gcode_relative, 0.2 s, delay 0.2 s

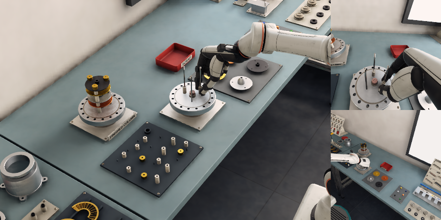R 591 -153 75, 24 34 -91, 82 -58 0, 0, tips 22 50 177, 23 80 177, 9 64 89, -15 61 79, -31 60 72. Base. Camera 3 968 1079, 41 -63 -66, -86 -51 -5

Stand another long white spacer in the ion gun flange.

G91 G1 X0.4 Y-0.3 Z1.0 A0.0 B0.0 C0.0 S7.9
M100 (thumb) -0.1 -3.9 0.0
M100 (index) -1.0 6.0 0.1
M100 (middle) 0.1 -1.0 2.1
M100 (ring) -0.5 -0.7 2.1
M100 (little) -1.1 -0.2 1.9
